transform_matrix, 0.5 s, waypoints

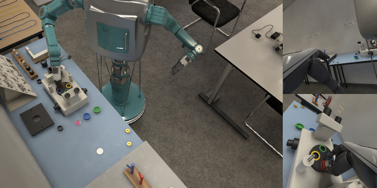R 362 -289 113, -1 1 -100, 96 28 0, 7, tips 7 31 124, 23 60 126, 7 45 69. L 45 399 150, 46 -58 -67, -83 -1 -55, 96, tips 15 12 123, 21 -106 124, 4 -106 125. Base. Camera 1150 403 1471, -54 -10 -84, -27 96 6
right matrix: -0.280 0.960 -0.006 0.362 0.960 0.281 0.007 -0.289 0.009 -0.004 -1.000 0.113; gripper: 0.007; thumb: 0.007 0.031 0.124; index: 0.023 0.060 0.126; middle: 0.007 0.045 0.069
left matrix: -0.313 -0.832 0.457 0.045 -0.815 -0.012 -0.580 0.399 0.488 -0.554 -0.674 0.150; gripper: 0.096; thumb: 0.015 0.012 0.123; index: 0.021 -0.106 0.124; middle: 0.004 -0.106 0.125
base: 0.000 0.000 0.000

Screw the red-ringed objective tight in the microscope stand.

right matrix: -0.280 0.960 -0.007 0.361 0.960 0.280 0.007 -0.288 0.009 -0.005 -1.000 0.113; gripper: 0.010; thumb: 0.015 0.026 0.124; index: 0.015 0.065 0.126
